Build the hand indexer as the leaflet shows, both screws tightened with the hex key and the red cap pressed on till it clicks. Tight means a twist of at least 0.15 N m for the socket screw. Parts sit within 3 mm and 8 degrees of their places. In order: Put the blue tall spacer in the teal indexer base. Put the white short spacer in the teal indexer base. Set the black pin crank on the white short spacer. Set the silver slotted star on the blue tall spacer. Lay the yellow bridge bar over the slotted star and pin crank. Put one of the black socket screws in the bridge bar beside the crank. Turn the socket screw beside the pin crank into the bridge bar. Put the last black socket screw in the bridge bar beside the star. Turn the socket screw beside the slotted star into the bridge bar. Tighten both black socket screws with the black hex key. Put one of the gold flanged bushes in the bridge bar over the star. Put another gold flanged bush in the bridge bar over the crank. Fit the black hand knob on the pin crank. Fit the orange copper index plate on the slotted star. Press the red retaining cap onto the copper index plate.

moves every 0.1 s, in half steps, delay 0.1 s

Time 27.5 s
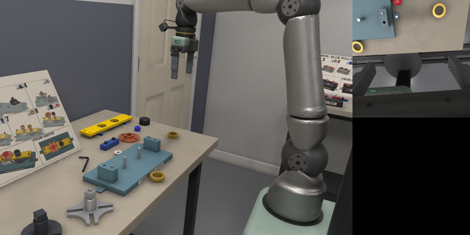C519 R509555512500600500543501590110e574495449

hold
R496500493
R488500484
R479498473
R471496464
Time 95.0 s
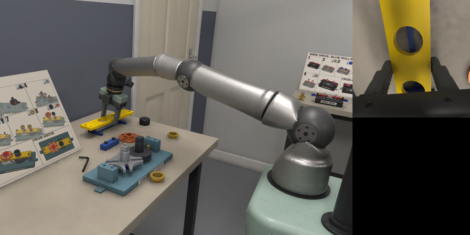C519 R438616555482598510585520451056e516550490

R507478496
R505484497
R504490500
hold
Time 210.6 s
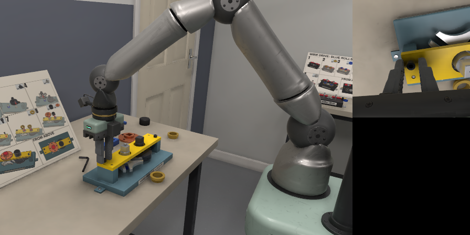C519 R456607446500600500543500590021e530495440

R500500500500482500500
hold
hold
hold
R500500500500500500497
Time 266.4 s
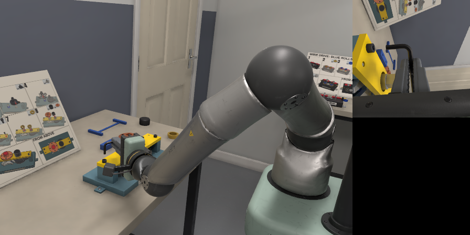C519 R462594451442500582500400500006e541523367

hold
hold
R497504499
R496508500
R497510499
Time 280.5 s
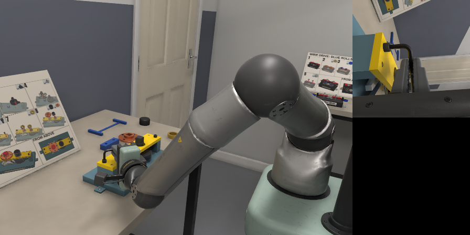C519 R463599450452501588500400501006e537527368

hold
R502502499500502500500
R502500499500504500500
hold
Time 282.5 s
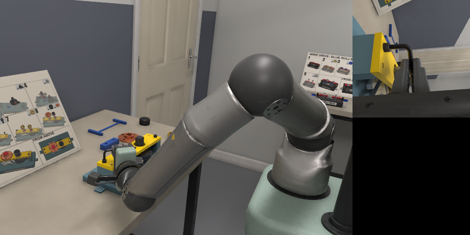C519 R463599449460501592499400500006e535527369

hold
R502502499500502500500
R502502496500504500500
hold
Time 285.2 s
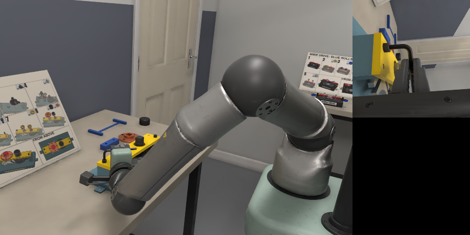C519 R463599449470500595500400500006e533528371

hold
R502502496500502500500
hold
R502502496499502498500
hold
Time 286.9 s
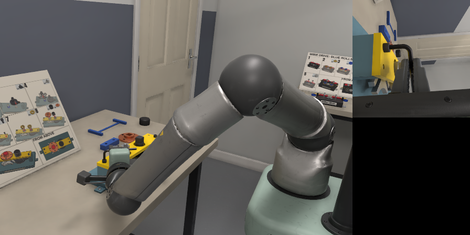C519 R463599449474500596499400500006e532528372

hold
R501500497500498500500
hold
R501502497500496500500
hold
R501502497498496501500
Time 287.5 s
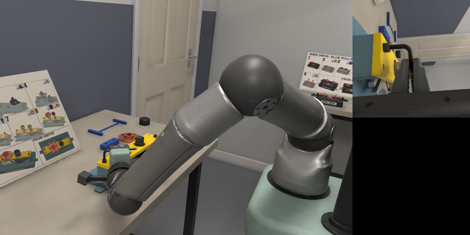C519 R463599449472500596500400500006e532528371

R501500497499494498500
R501500497499494498500
hold
R500500500500498500500
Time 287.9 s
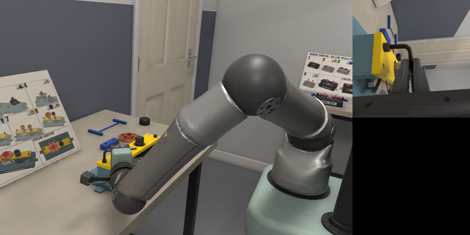C519 R463599449469500595500400500006e533528371

hold
hold
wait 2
R502498499
R500496500
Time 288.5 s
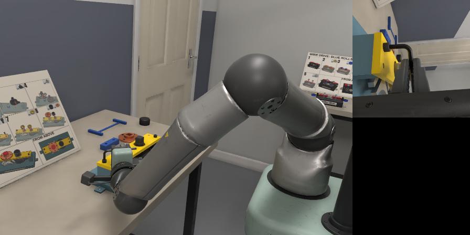C519 R463599449468500595500400500006e533528370

hold
R502494499
R502494499
R500494500
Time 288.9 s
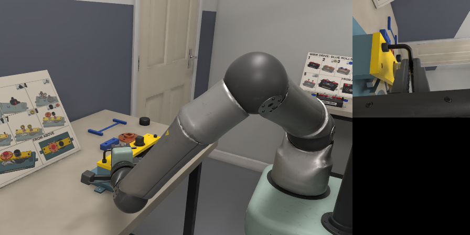C519 R463598449468501595499400501006e533527371

R500496500
R500496500
R500496500
hold
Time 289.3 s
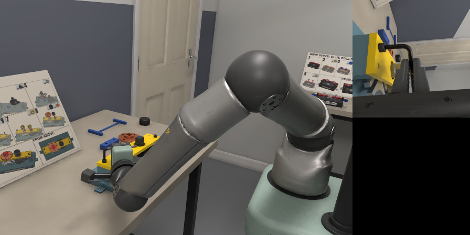C519 R463597449468500595500400500006e534526371

hold
R500494500
R500486500
R500482500
R500480500
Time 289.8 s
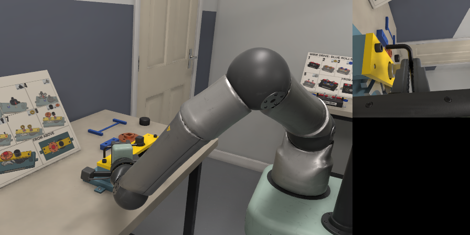C519 R463595449468500595500400500006e534525371

R500472500
R502468503
R515480521
R529494543
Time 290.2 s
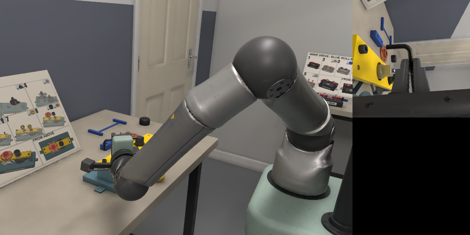C519 R464589449468501595500400501006e537520373

R534498552499500498500
R534500552497500499500
R534502552
R534502552
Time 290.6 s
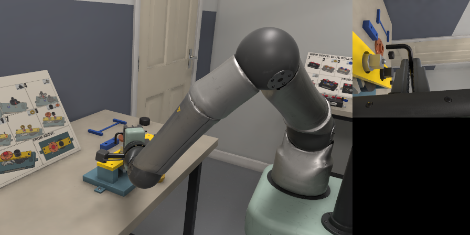C519 R470589459468501595499400501006e537517374

R533502550497500499500
R533502550
R533502550
R534500552499500498500
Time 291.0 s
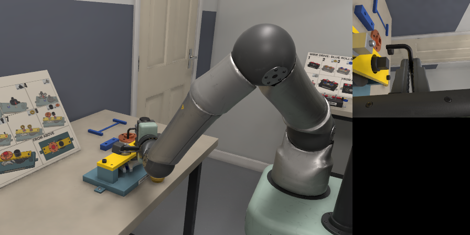C519 R477589469468503595499400503006e536516376

R534500552e491502508
R531502551497500499500e486506508
R531500551
R532498553
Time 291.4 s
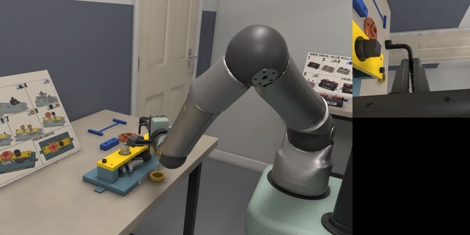C519 R485589482468504595498400504006e533517378

R532500553497500499500
R532502549
R525508541500492500500
R518516534502482499500
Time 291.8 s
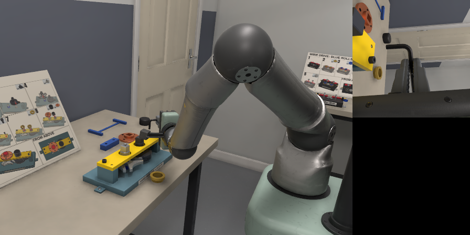C519 R492589494468506594498400505006e529517383

R513522529500480500500
R511522526500480500500e461530528
R505524516500484500500e467532522
R500522504500488500500e474526516
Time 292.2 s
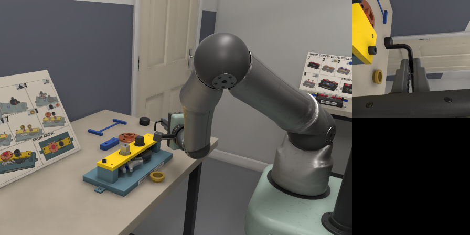C519 R495593500457505590498400504006e520523389

R500512500500492500500e486516508
R500504500e496506500
hold
hold
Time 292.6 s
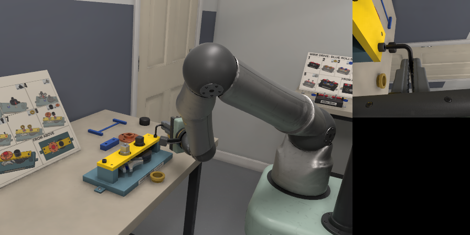C519 R496597501449505586497400504006e517527391

R501500502
R501502502
R501502502
hold
R500502500
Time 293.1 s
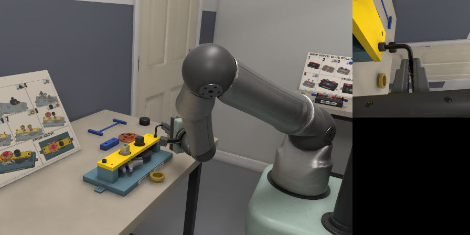C519 R496597502449505586497400504006e517527392

hold
hold
R501502502
hold
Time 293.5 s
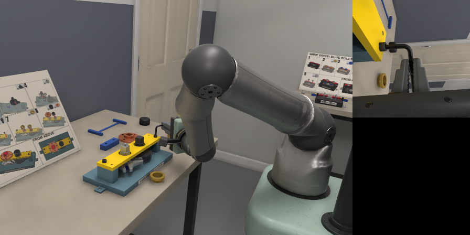C519 R496597502449505586497400504006e516527392

hold
R500502500
hold
R500504500
hold
R500500500
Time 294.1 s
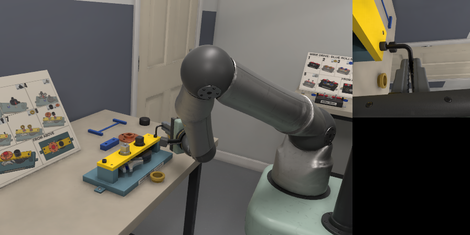C519 R496598502449505586498400504006e516528392

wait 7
R498502501
hold
hold
R499502498
hold
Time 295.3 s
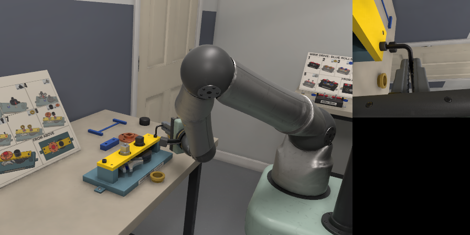C519 R496598502449505586497400504006e516528392

hold
R497502499
hold
hold
hold
hold
hold
R497502499
hold
hold
hold
hold
R497502499
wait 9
R500504500
hold
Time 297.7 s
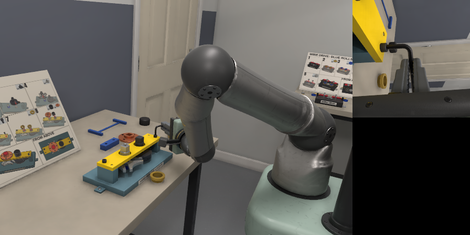C519 R496598502449505586497400504006e516528392

hold
hold
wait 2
R500502500
hold
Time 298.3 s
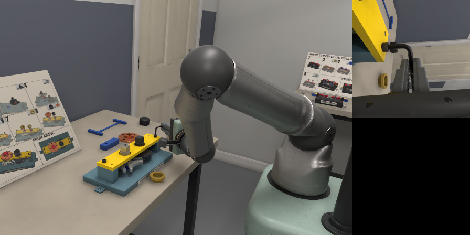C519 R496598502449505586497400504006e516528392

R500502500
R500502500
hold
R500502500
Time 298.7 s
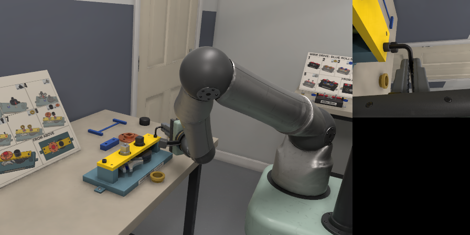C519 R496599502449505586497400504006e516529392

R500504500
hold
hold
R497504499499502498500
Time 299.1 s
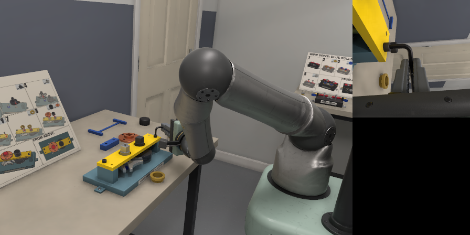C519 R496599502449504586498400504006e515529392

hold
R499504498499504498500
R499502498
R499502498499502498500
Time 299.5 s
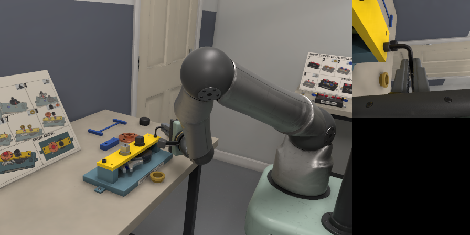C519 R496599502452505587498400504006e516529391

R500502500499502498500
R499502498499504498500
hold
R499504498500502500500
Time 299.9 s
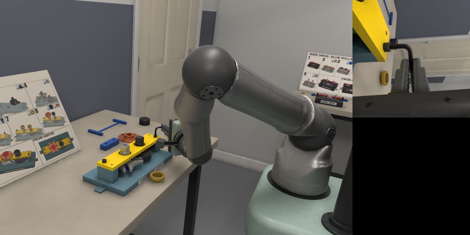C519 R496599502454505588497400504006e517528391

R499502498500504500500
hold
R499502498499502498500
R499502498499502498500
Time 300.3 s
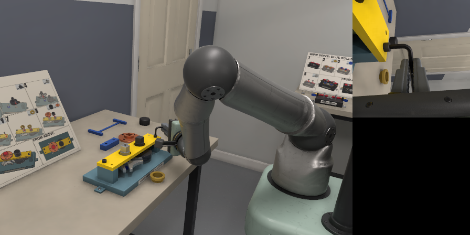C519 R496599501456505589498400504006e517528390

R499504498500504500500
hold
R498504501499502498500
R500504500499502498500
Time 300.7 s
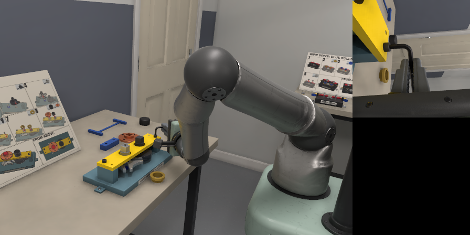C519 R496599501458504591498400504006e517528389

R500504500499504498500
R499504498499504498500
R499504498499504498500
hold
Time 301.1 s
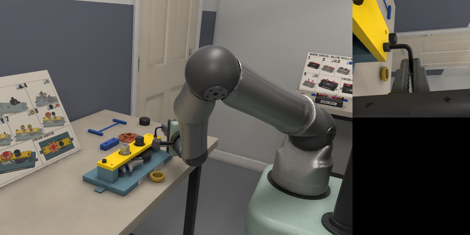C519 R496599501460504592498400504006e518528389

R500504500497502499500
R499504498497504499500
R499504498499504498500
R499504498499504498500
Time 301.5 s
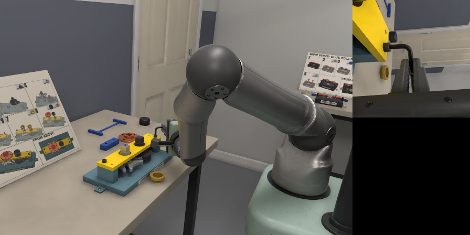C519 R496599501462505593498400504006e518527389

hold
R499504498497504499500
R502504499
R501504497500504500500
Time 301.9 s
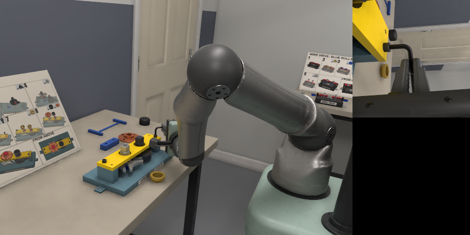C519 R496599501464505593498400505006e519527388

Re502506492
hold
hold
R502504499497502499500
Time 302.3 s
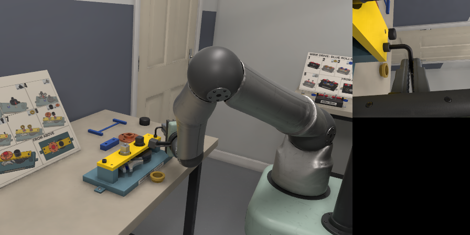C519 R496599501466504594498400504006e519528387

hold
hold
R499504498499504498500
hold
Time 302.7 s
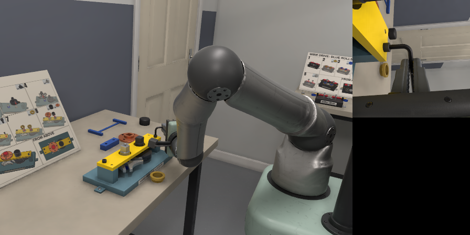C519 R496599501466505594498400504006e519527387

hold
R499504498497502499500
hold
hold
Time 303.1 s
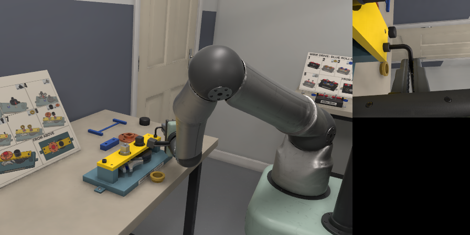C519 R496599501468505595498400504006e519527387

R499504498498502501500
R501504497500504500500
hold
R499504498497502499500
